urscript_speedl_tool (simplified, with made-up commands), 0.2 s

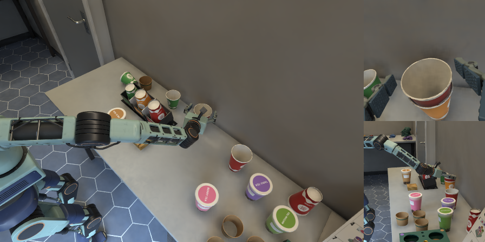R 152 773 704, 32 37 87, 94 0 -35, 113. Base. Camera 915, 5 78 63, 100 -6 0

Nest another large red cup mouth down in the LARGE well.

speedl(in_tool([0.001, 0.004, 0.013, 0.00, 0.00, 0.00]), a=5)
rq_move(106)
set_base([0.000, 0.000, 0.00])
